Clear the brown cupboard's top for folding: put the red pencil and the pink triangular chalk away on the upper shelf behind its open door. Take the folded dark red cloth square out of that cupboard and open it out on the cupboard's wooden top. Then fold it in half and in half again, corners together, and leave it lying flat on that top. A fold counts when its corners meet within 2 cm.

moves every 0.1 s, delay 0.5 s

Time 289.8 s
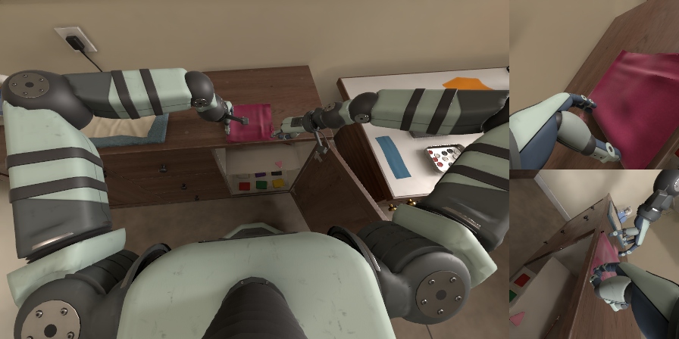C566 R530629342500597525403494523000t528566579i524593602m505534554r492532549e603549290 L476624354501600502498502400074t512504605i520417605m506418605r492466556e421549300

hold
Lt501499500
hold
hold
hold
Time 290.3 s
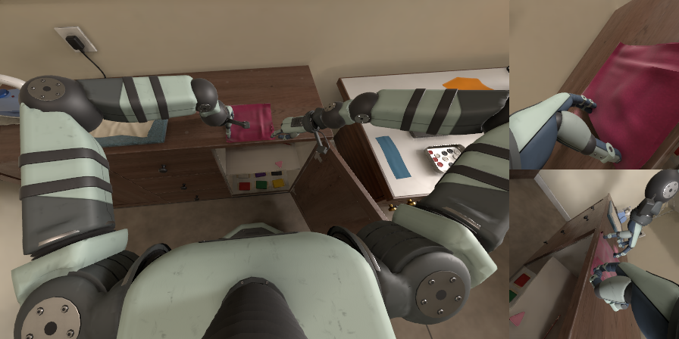C566 R530629342500597525403494523000t528566579i524592602m505534554r492532549e603549289 L476628354501600501499501400075t512505605i520417605m506417605r492466556e422552301

hold
Ri500497501
Lt501500500
Lm499500501
R500501499
Ri500497502
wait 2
Lt499500500m501500500
Ri501497501
Lm501500499
L499497499
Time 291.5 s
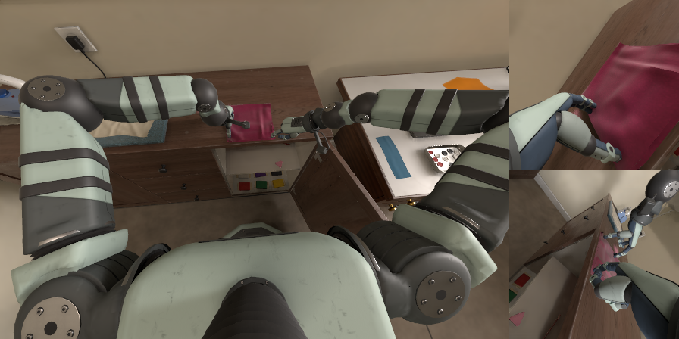C566 R530630342500597525403494523000t528566579i524593602m505534554r492532549e603549290 L476628354501600502499502400074t513504604i520417605m505417606r492466556e422552301

L499494499
R500501499 L499489502
L499488506
L499489515
L499493523
Ri500497500 L499499525
L498503522
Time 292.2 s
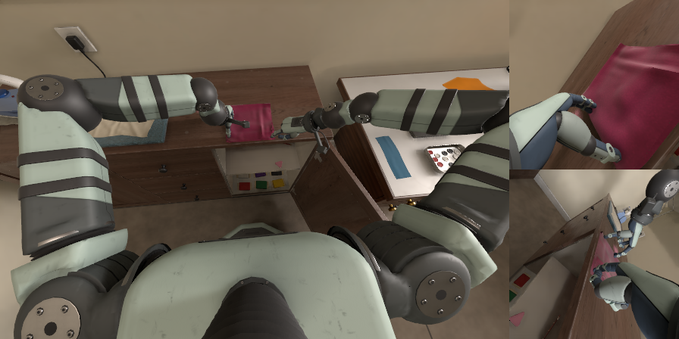C566 R530629342500597525403494523000t528566579i524592602m505534554r492532549e603549289 L476627354501600502499502400074t512504604i520417605m506417605r492466556e422551301

L498507515
R499500499 L499510507
L500509501
L500505500
R500501499
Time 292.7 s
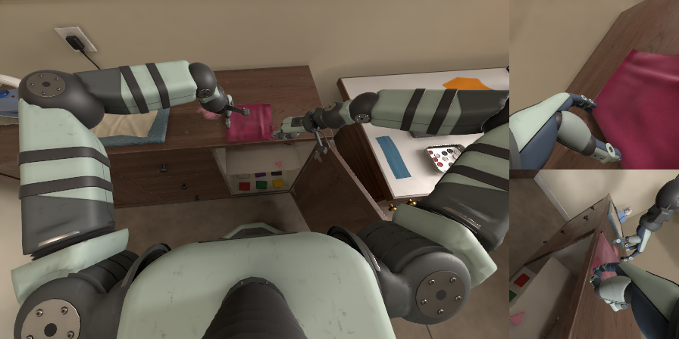C566 R530629342500597525403494523000t528566579i524592602m505534554r492532549e603549289 L476623363500600501499501400074t512504604i520417605m506417605r492466556e425550301

Ri500498502
L499500499
hold
hold
hold
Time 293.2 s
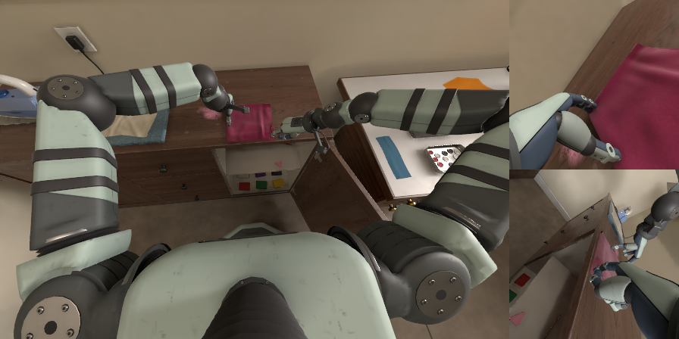C566 R530629342500597525403494523000t528566579i524592601m505534554r492532549e603549289 L476627367501600501499501400074t512504604i520417605m506417605r492466556e427553302

hold
R500501499
Ri501498500
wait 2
R499498499 L500497499
R499496499 L500495500
R500491499 L501491500500501500500
R501487500i499500500 L502486498501502500500e498497499
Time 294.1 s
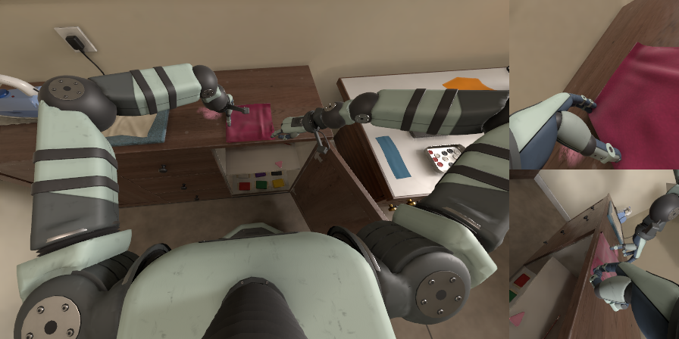C566 R530629342500597525403494523000t528566579i524592602m505534554r492532549e603549289 L476628367501600501499501400074t512504604i520417605m506417605r492466556e427553303

R505483502i499501500 L506480493501506500500
R509481505i499502500 L510477489500510500500
R512481505 L514474488500513500500
R513482505 L515474488500514500500
R511487503 L512480490500511500500
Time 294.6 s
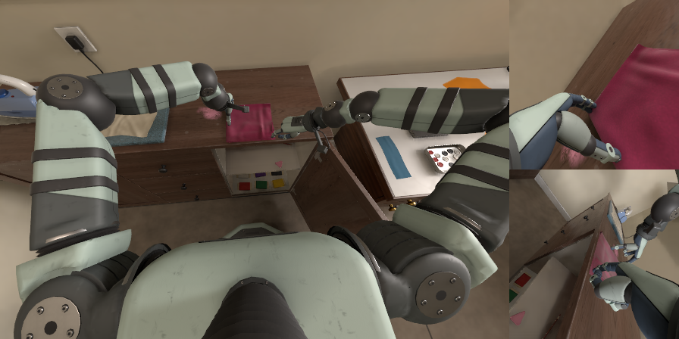C566 R530628342500597525403495523000t528566579i525590602m505534554r492532549e603548289 L476626367501600501498501400074t512504604i520417605m506417605r492466556e427552302

R507491502 L507487494500508500500
L503494497
hold
hold
hold
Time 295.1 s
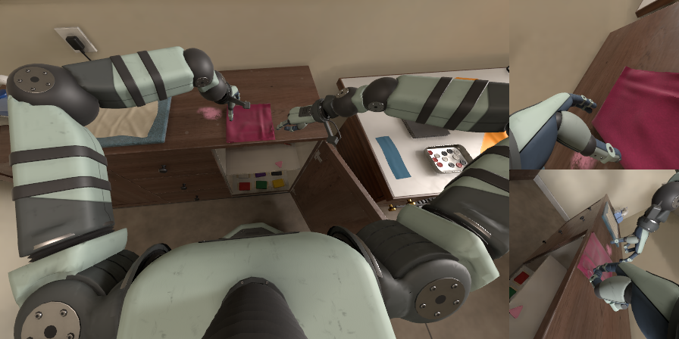C566 R535619344500597525403494523000t528566579i524592602m505534554r492532549e606545284 L482615363501600502481502402074t512504604i520417605m506417605r492466556e424546300

R499498505
R499498513
R498498524
R497499534e482503521
R496499542
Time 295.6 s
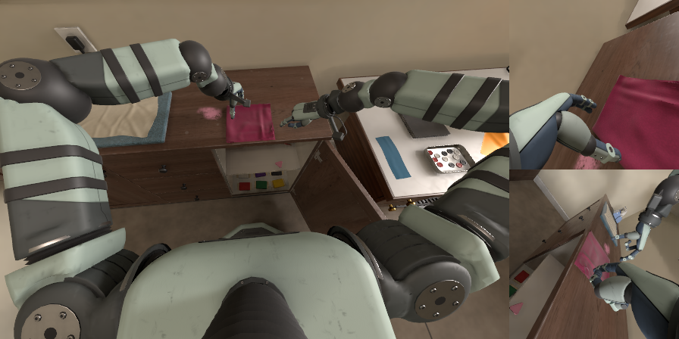C566 R537617345500597525403495523000t528566579i524592602m505534554r492532549e607544283 L484611362501600502474502404074t512504604i520417605m506417605r492466556e424544299

R495500545
R495500545
R496500544
R496500541501500500500
R496500538
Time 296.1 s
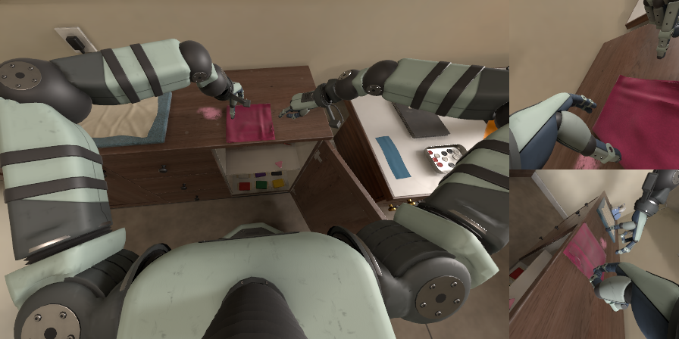C566 R537617357500597524403495523000t528566579i524592602m505534554r492532549e602544289 L484611362501600502474502404074t512504604i520417605m506417605r492466556e424544299

R497500529
R498499518
R499498507
R500498501
hold
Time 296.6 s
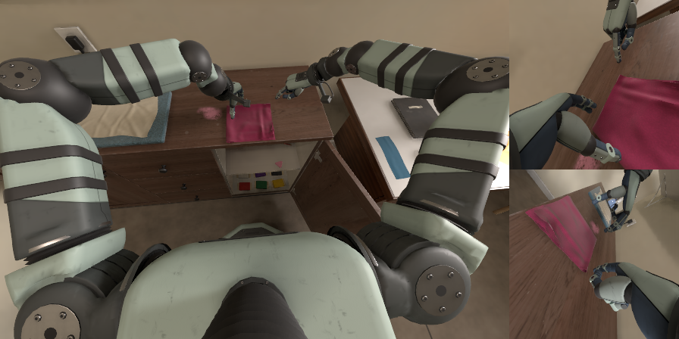C566 R535617380500597524403495523000t528566579i524592602m505534554r492532549e587547302 L484611361501600502474502404074t512504604i520417605m506417605r492466556e424544299

hold
R497501495 L496497496
R495504491 L493494491
R492508486 L488488485
R490511482 L483484482t500501500i500499500m500499500
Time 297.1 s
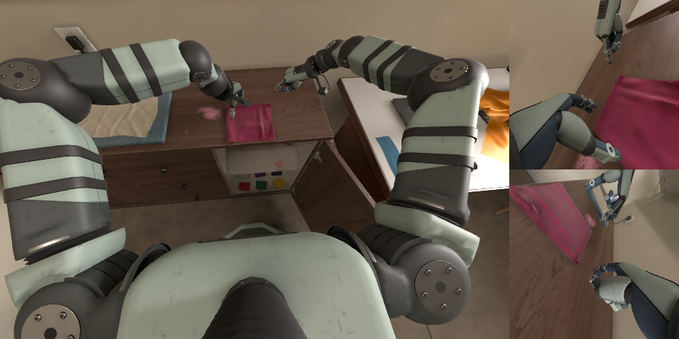C566 R535617387500597525403494523000t528566579i524592602m505534554r492532549e579550307 L484611361501600502474502404074t512504604i520417605m506417605r492466556e424544299

R489513482 L479483480
R489512485 L476483479t500501500i500499500e475495485
R492511490 L472485478501499500500t500502500i500498500m500498500
R495511494 L469487477501498500500
R498510497 L469490476502497500500t500503500i500497500m500497501
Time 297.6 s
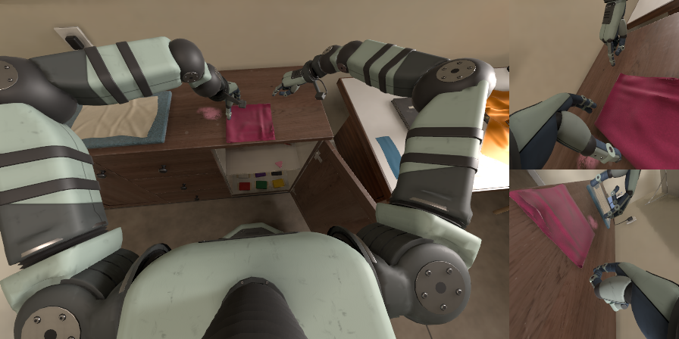C566 R532620383500597525403494523000t528566579i524592602m505534554r492532549e581550306 L481608357501600502474502404074t512504604i520417605m506417605r492466556e421542297

R500508499 L470491475502497499500t501501500i500499500m500499500
R500506500e499508502 L469491476502498499500t501502499i500498499m499497500
R500505500e499508502 L468491477501498500500
L469492477501497500500t500503499i500498499m500497500
R501500499 L471491477501497500500
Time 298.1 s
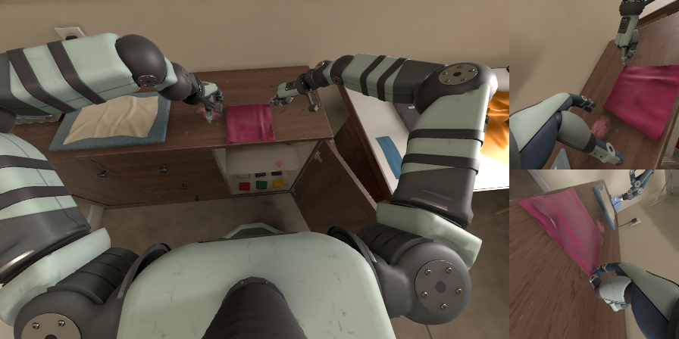C566 R529627378500597525403495523000t528566579i524592602m505534554r492532549e583551305 L467601347501600504476504403080t512507604i520414605m506415605r492466556e407539288

L477492480501498500500
Ri501500499 L484494485501499500500
R500500499i501499499 L492496492
hold
hold
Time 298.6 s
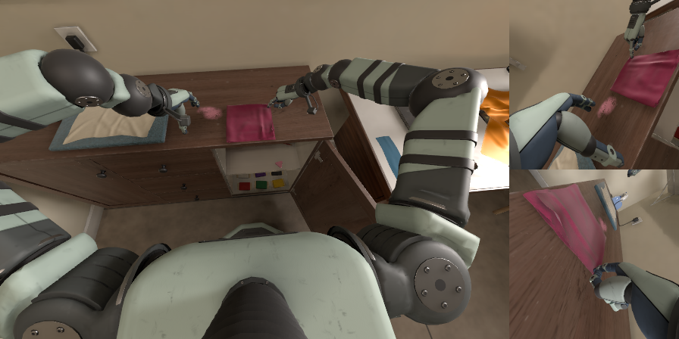C566 R529629379500597525403494523000t528566579i524593602m505534554r492532549e583554306 L451596335502600507481507402081t513510603i520412604m505411605r492466556e391539274

Ri500500501 L501499498
hold
Ri499500501
hold
L500500500
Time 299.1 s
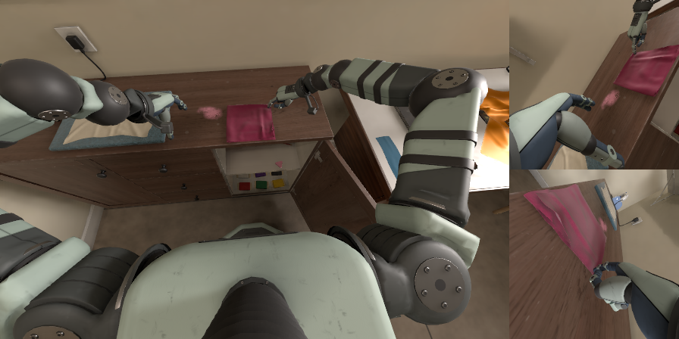C566 R529629379500597525403495523000t528566579i525592601m505534554r492532549e583554306 L445594331502600509482509402081t513511603i520411604m506411605r492466556e385541265

hold
hold
Ri500499500
hold
hold
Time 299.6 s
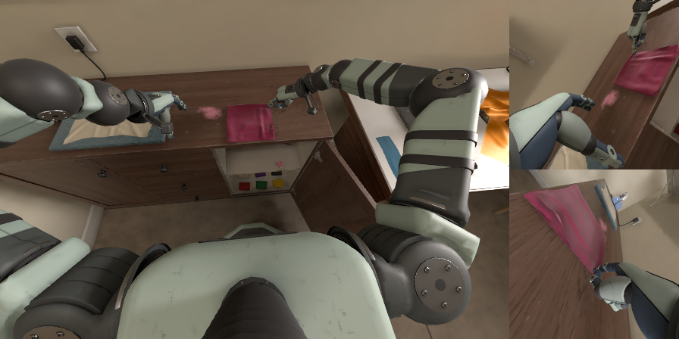C566 R529629379500597525403494523000t528566579i524593602m505534554r492532549e583554306 L445594330502600508482509402081t513511603i520411604m506411605r492466556e385541265

hold
Ri501499500
R501500499 L502499499
hold
hold
L500500499
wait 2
R500498500
R500496500
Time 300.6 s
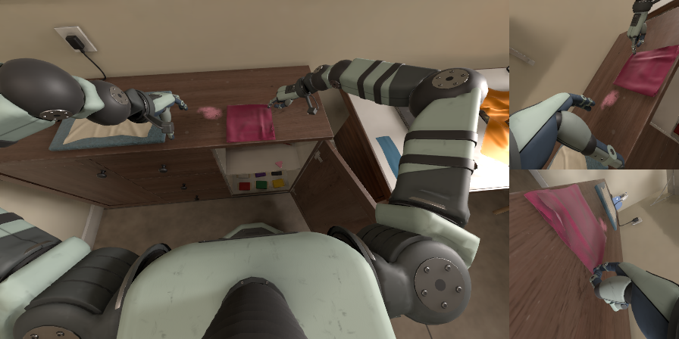C566 R529629379500597525403494523000t528566579i524592602m505534554r492532549e583554306 L445594331502600508482509402081t513511603i520411604m506411605r492466556e386541266

R500492500
R500488499i499500500
R503483499
R507480498i500501500
R512477496500501500500
R516476493
R519476487498503501500
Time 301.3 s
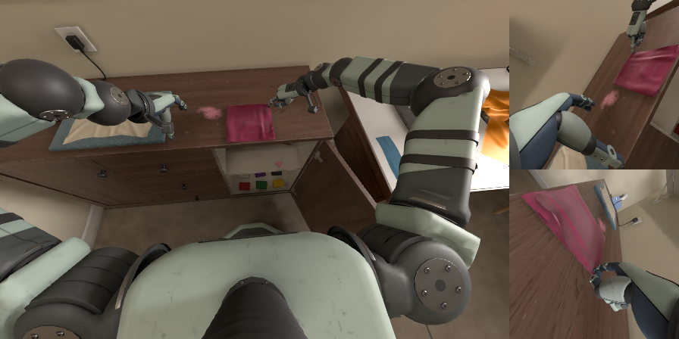C566 R529627379500597525403495523000t528566579i525592602m505534554r492532549e583553306 L445594331502600508482508402081t513511603i520411604m506411605r492466556e385541265

R520476482496505502500
R520476476494507503500
R520477472493509504500
R521479470492510504500e527496475
R521480470492510504500
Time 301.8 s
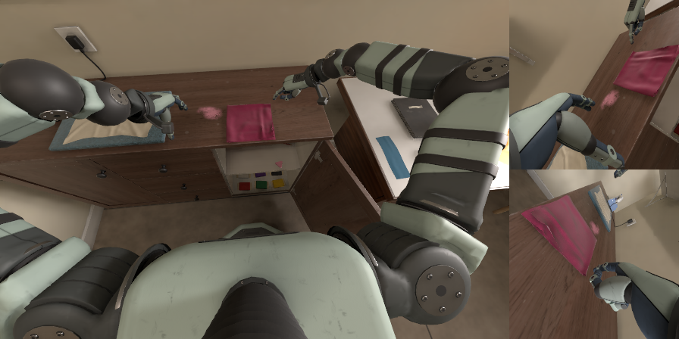C566 R534617377501597525403494524000t528566579i524593602m505534554r492532549e587547302 L445594331502600508482509402081t513511603i520411604m506411605r492466556e385541265

R520481472492510504500
R517483476493509504500
R512488483495506503500
R507492490496503501500
hold
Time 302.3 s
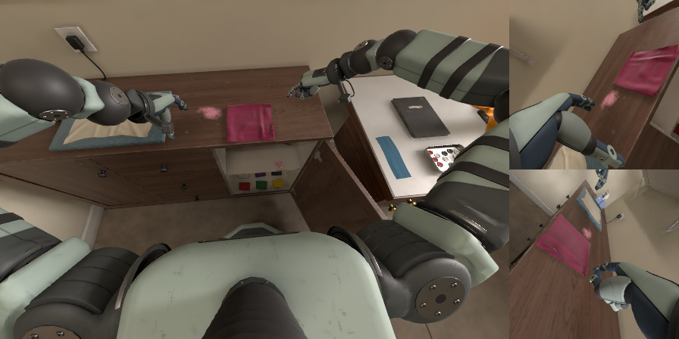C566 R545605364497599514408492539000t528566579i524593602m505534554r492532549e599542290 L445594331502600508482509402081t513511603i520411604m506411605r492466556e385541266

R500498499499501500500
hold
hold
hold
Rt500499501
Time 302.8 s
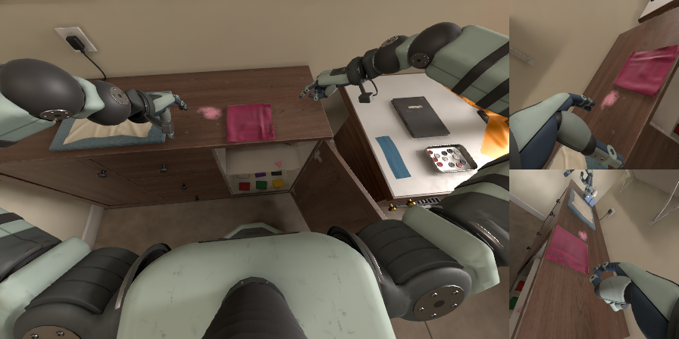C566 R551599354493600505414492550000t528566579i524593602m505534554r492532549e608541280 L445594331502600508482509402081t513511603i520411604m506411605r492466556e385541266

Rt499488512i499499501m500499509
R500499499t495467524i497498502m499506531r500500502
Rt488438524i496497502m500530547r500501504
Rt489440515m502549541
Rt489453502m503545521r500501504
Rt494475496m499529504r500501503
Rm499516500r500501502
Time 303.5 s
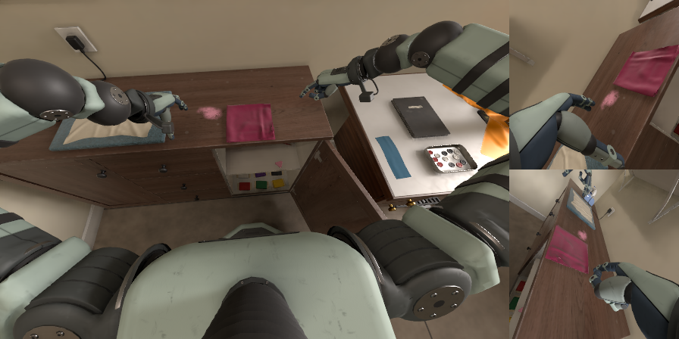C566 R551599354493600505414492551000t528564582i524593602m505533556r492532549e608541280 L445594331502600508482509402081t513511603i520411604m506411605r492466556e385541266

hold
hold
hold
hold
hold
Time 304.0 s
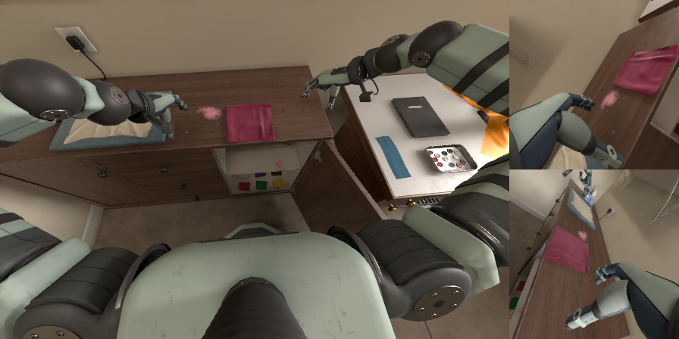C566 R551599354493600505414492551079t514494605i520590604m506581606r492533555e608541280 L445594331502600508482509402081t513511603i520411604m506411605r492466556e385541266

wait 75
R494503497500497498500
R487507496499494496500
R478513495498490493500
R471518494497486491500
R468521491497484490500
R467521490497484490500
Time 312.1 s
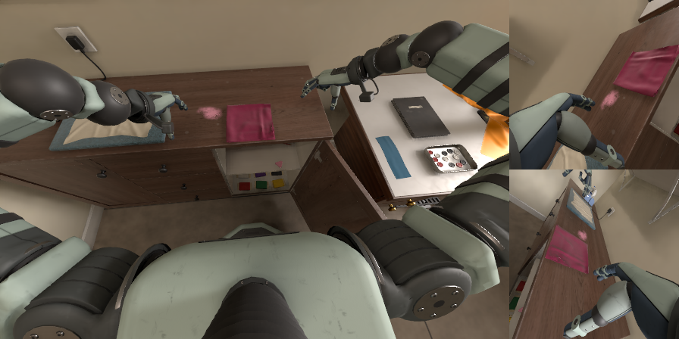C566 R551599354493600505414492551081t513489603i520590604m505590606r492534556e608541280 L445594331502600508482509402081t513511603i520411604m506411605r492466556e385541266

R467521489497484490500
R467521490497485491500
R474521491498489493500
R483521494499492495500
R494519497e490510511
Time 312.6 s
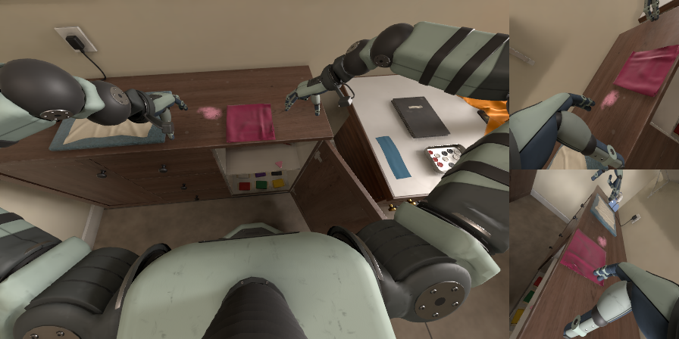C566 R538607351507600500405507530081t513489603i520590604m505590606r492534556e598537289 L445594331502600508482508402081t513511603i520411604m506411605r492466556e386541266

R500516498e498512507
R504512499500500500500
R505509499
R504507499
R504506499
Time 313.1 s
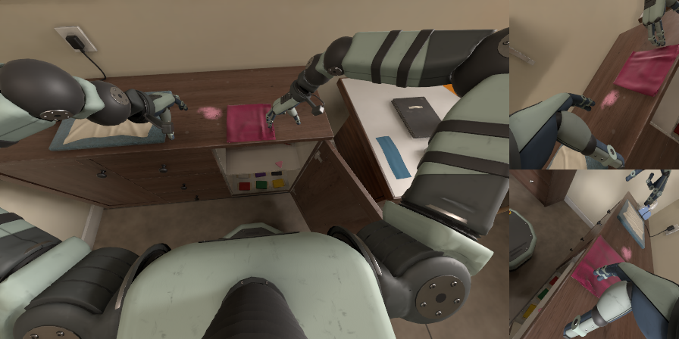C566 R526619348521598499403521509081t513489603i520590604m505590606r492534556e582535300 L445594331502600508482509402081t513511603i520411604m506411605r492466556e386541266

R503503499
R502501499
hold
R500500499
hold
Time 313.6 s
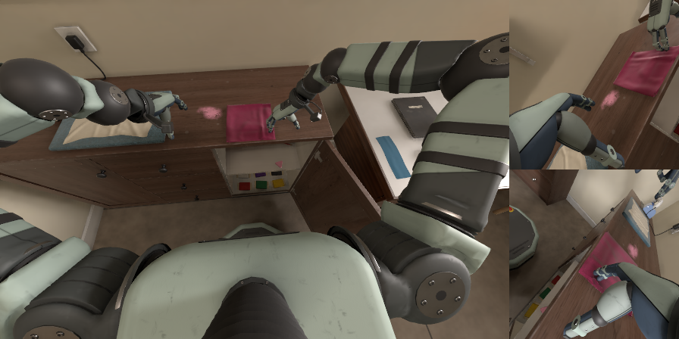C566 R527624348521598498403521509081t513489603i520590604m505590606r492534556e582539301 L445594331502600508482509402081t513511603i520411604m506411605r492466556e386541266

hold
hold
Rm500499499
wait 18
R502498499
R503498499
R504499499
R504501499
hold
R501502499
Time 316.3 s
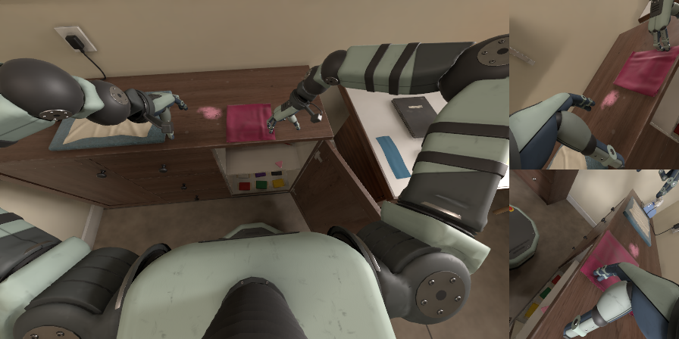C566 R528625348521598498403521509081t513489603i520590604m505589605r492534556e582540302 L445594331502600508482509402081t513511603i520411604m506411605r492466556e386541266

hold
hold
Rm500501501
hold
hold
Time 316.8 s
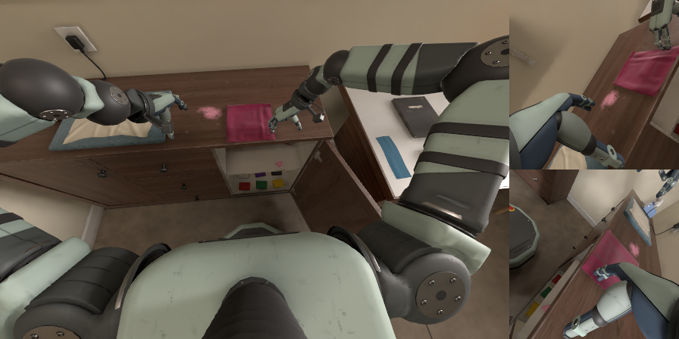C566 R529625348521598499403521509081t513489603i520590604m505589605r492534556e583540301 L445594331502600508482509402081t513511603i520411604m506411605r492466556e386541266

hold
Rm501501500
hold
hold
hold
hold
hold
hold
hold
Rm500502500
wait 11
Rm499501499
hold
hold
hold
hold
hold
R500499500
R500497500m501501501
R499493499
R499490498
R501486499m500499500
R504483500
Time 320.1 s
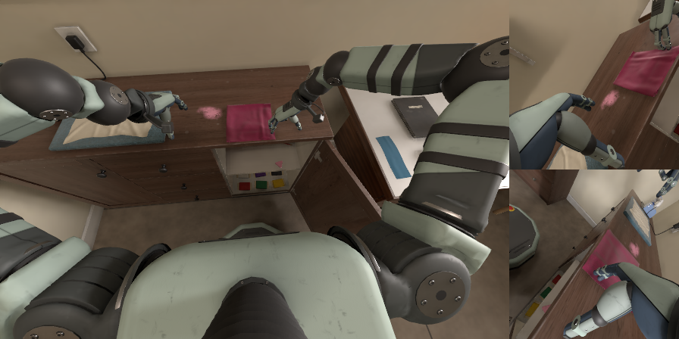C566 R529626348521598499403521509081t513489603i520590604m505590605r492534556e583540301 L445594331502600508482509402081t513511603i520411604m506411605r492466556e386541266

R510479500
R515478500
R518477500500502502500
R520477501501505504500
R523478501501508506500
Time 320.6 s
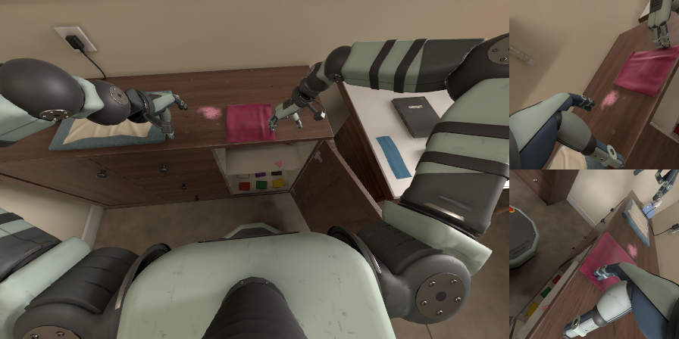C566 R529622347521598498403521509081t513489603i520590604m506591605r492534556e583538300 L445594331502600508482509402081t513511603i520411604m506411605r492466556e386541266

R524479502502511508500
R525481502502513509500
R525483501502513510500e531513480
R524484501502513510500
R522485501502512508500
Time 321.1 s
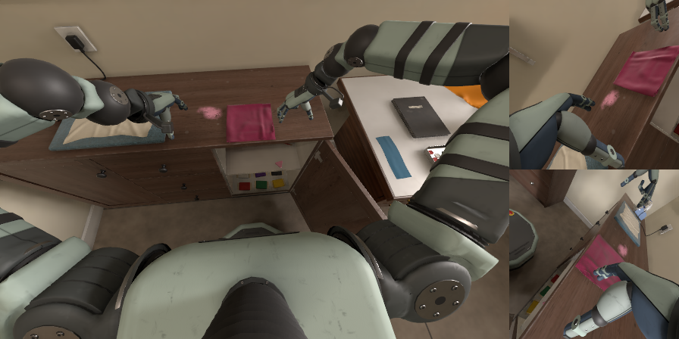C566 R536611348518598499402518512081t513489603i520590604m505590605r492534556e589533294 L445594331502600508482509402081t513511603i520411604m506411605r492466556e386541266

R515489500502509506500
R509494499501505504500
R504497499501502502500
hold
hold
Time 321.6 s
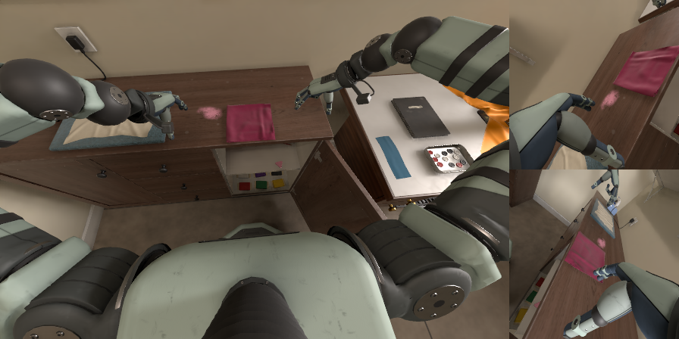C566 R548601349501600500406501534081t513489603i520590604m505590605r492534556e604538283 L445594331502600508482509402081t513511603i520411604m506411605r492466556e385541266

hold
hold
hold
hold
hold
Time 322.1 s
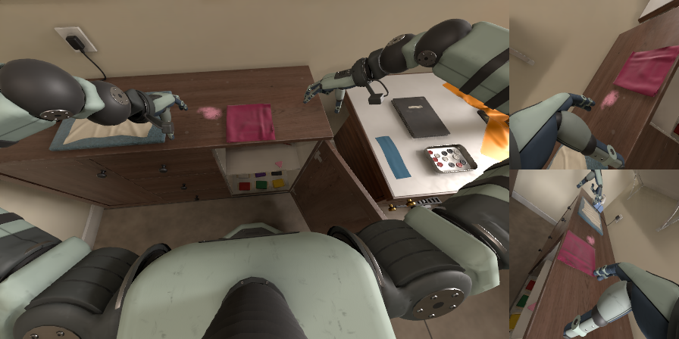C566 R553598350495600502409494542081t513489603i520590604m505590605r492534556e608540278 L445594331502600508482508402081t513511603i520411604m506411605r492466556e385541266

hold
hold
hold
hold
hold
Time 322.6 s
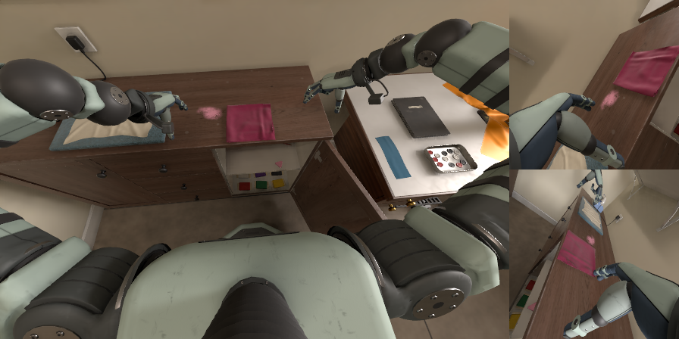C566 R553598350495600502409494542081t513489603i520590604m505590605r492534556e608540278 L445594331502600508482509402081t513511603i520411604m506411605r492466556e385541266

hold
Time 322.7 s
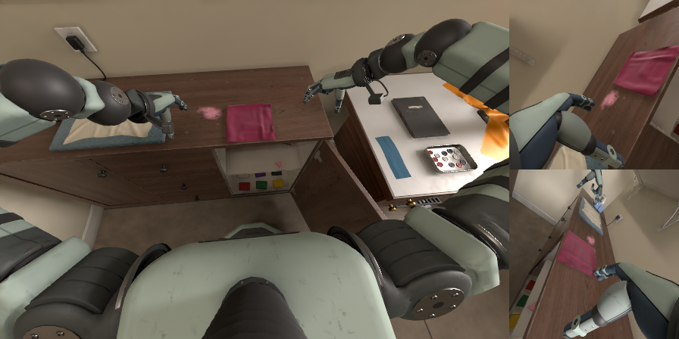C566 R553598350495600502409494542081t513489603i520590604m505590605r492534556e608540278 L445594331502600508482509402081t513511603i520411604m506411605r492466556e385541266

hold
hold
hold
hold
hold
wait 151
done
